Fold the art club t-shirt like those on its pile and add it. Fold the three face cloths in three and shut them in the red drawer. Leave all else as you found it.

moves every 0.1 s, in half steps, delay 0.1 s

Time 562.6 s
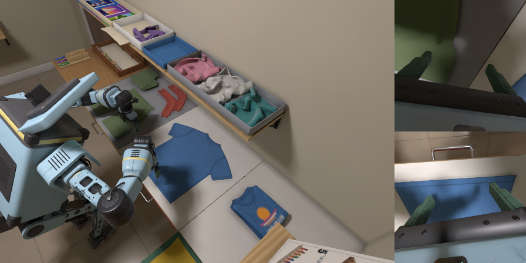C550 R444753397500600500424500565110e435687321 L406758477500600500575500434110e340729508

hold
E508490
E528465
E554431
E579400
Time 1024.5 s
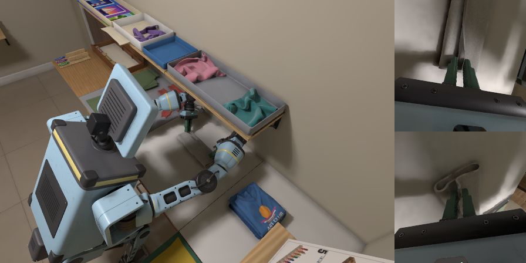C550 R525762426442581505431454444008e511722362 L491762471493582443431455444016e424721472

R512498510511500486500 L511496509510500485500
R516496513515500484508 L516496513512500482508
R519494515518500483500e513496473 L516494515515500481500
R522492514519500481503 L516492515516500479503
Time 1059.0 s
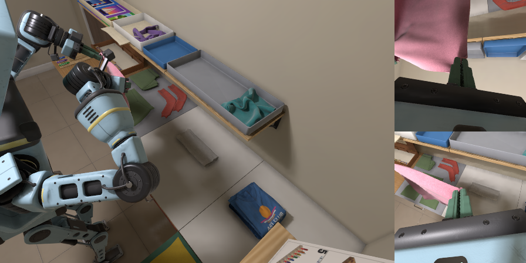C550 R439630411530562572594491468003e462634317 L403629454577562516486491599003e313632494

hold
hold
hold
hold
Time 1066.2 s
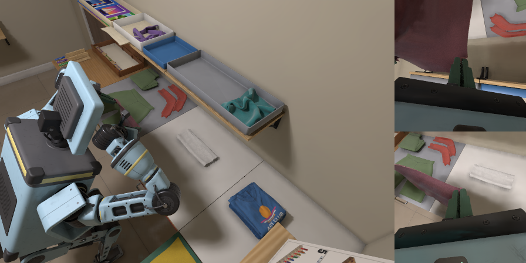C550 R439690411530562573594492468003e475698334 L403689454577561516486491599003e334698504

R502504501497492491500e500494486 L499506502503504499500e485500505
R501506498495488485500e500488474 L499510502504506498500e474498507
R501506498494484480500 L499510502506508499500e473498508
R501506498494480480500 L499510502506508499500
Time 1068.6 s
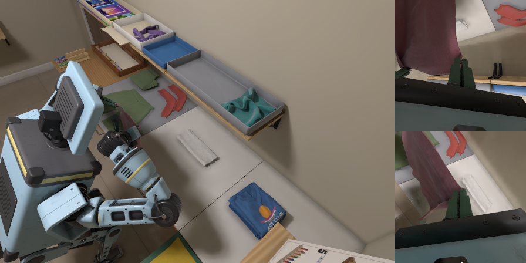C550 R440694410527559576583445514003e476701325 L403697455582557509505479598003e323705507

hold
hold
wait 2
R504506501 L502506504
R506514502 L504512505502500501500
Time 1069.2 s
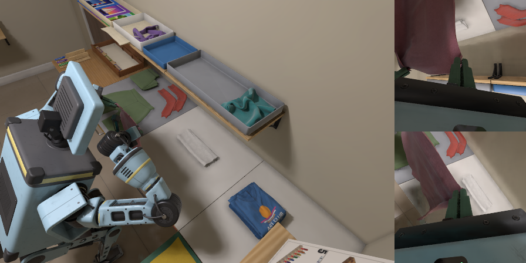C550 R440694410527559576583445514003e476701325 L403697455582557509505479598003e323705507

R508520506501502503500 L507518507
R510522507 L509522508
R512526508 L512526510499498502500
R512530510501500503500 L515528514501498503500
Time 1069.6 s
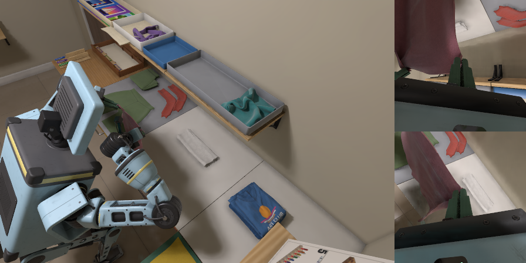C550 R442698411526559576583446513003e476704324 L404700456581558509505478597003e323708507

R517534514502502504500 L517532518
R521536516502502504500 L518534519
R521536516502502504500 L519534522
R521534519501504503500 L518532524503500499500
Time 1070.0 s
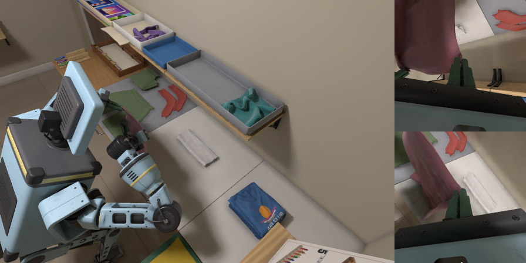C550 R445705414526559577585448512003e477710322 L408707459581559509505478597003e322712507

R522532522501504503500 L518530524
R522530524502504504500 L520530525
R524528525501504506500 L520528528502500501500
R524526525 L519526529
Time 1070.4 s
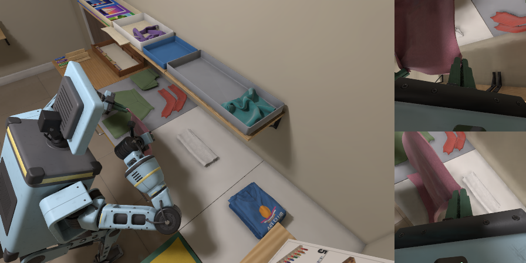C550 R449712419526559577586450509003e476715322 L412714464581558510505477597003e319718507

R523528527501502503500 L519526529
R522530529502504504500 L521528530503500499500
R523532527502504504500 L521528530
R521532526501504503500 L522528529
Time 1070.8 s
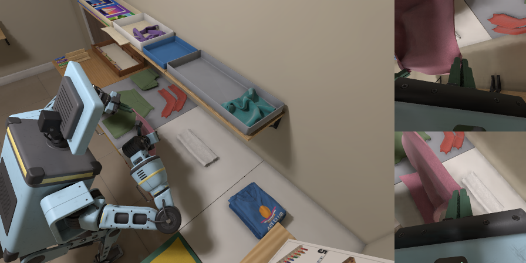C550 R454718425525559577588452507003e476720323 L417720470580559510506475597003e317721507

R522530524501504503500 L522530524
R525530521502504504500 L523530523503500499500
R527532520502504504500 L522530522
R528532519502504504500 L522528522501500498500
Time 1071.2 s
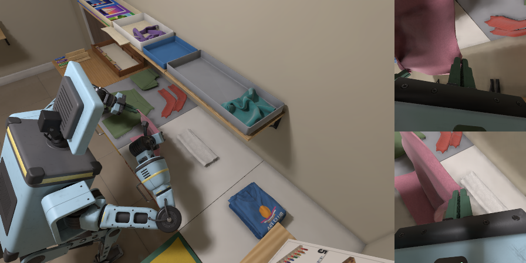C550 R459724430526558577589454505003e476724325 L421726475581558510506474596003e317725506

R526532519503504502500 L523530520502500497500
R526532519503504502500 L525530521
R526534519503504502500 L525530521503500499500
R526532519503504502500 L525530521503500499500
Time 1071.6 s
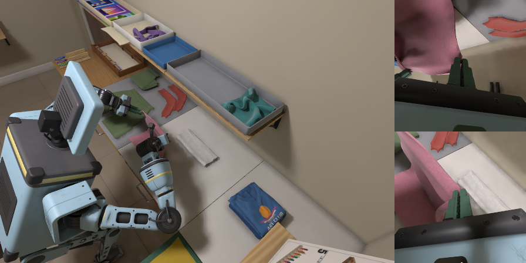C550 R464731434526557578590456502003e475729325 L426732479581557511506473596003e317729505

R526532519503504502500 L525530521504500498500
R527534518502504504500e499502497 L525532521
R527534518502504501500e501492498 L525532521502498497500
R527530518502504501500e502496501 L523532520
